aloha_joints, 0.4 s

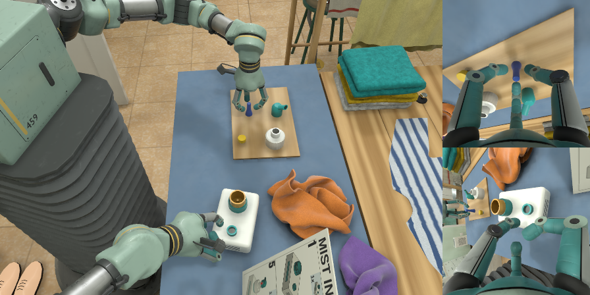R joints 89 44 -116 114 -135 24 28, 518 -71 908, 37 64 -67, -34 -58 -74, 9, tips 0 0 147, 16 9 108, -16 9 108. L joints 53 56 -55 97 -148 116 111, 478 372 855, -1 -1 -100, -42 91 0, 33, tips 0 25 147, 21 -13 147, -21 -12 147. Torso joints 381. Base. Camera 663 -376 1636, -22 57 -79, 95 29 -6
[0.918, 0.975, -0.966, 1.694, -2.582, 2.027, 1.930, 0.24, 0.000, 0.025, 0.147, 0.021, -0.013, 0.147, -0.021, -0.012, 0.147, 1.550, 0.776, -2.024, 1.983, -2.365, 0.414, 0.484, 0.07, 0.000, 0.000, 0.147, 0.016, 0.009, 0.108, -0.016, 0.009, 0.108, 0.381, 0.000, 0.000, 0.000]

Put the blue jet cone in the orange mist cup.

[0.921, 0.974, -0.967, 1.691, -2.582, 2.028, 1.926, 0.12, 0.000, 0.017, 0.147, 0.014, -0.008, 0.147, -0.015, -0.008, 0.147, 1.550, 0.776, -2.024, 1.983, -2.365, 0.414, 0.484, 0.07, 0.000, 0.000, 0.147, 0.017, 0.010, 0.108, -0.017, 0.010, 0.108, 0.381, 0.000, 0.000, 0.000]
